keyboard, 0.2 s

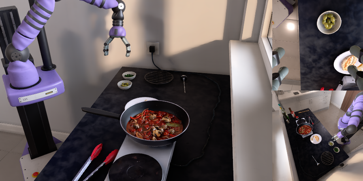R -131 555 1398, -9 95 -31, 99 5 -14, 105, tips 18 -61 147, 18 60 147, -18 60 147, -18 -60 147. Camera 769, -2 49 87, 100 4 0

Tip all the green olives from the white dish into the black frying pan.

> d20 f41 w9 k3 e6
